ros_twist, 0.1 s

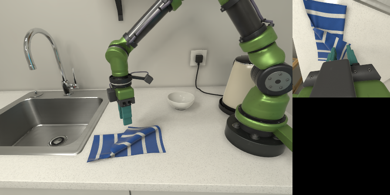R 425 -22 70, 0 1 -100, 45 -89 0, 34. Camera 314 435 373, 7 -89 -44, -100 -5 -5

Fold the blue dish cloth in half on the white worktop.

twist: {linear: {x: -0.030, y: -0.070, z: -0.072}, angular: {x: 0.02, y: -0.01, z: 0.24}}
gripper: {position: 0.034}
